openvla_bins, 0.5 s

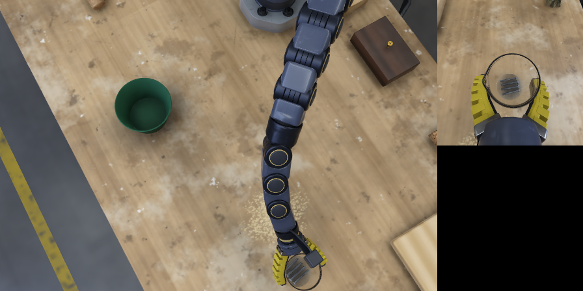R 164 247 924, 33 82 46, -91 41 -9, 66. Camera 1021, 0 -25 -97

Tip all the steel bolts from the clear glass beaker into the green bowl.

126 119 99 128 128 128 162
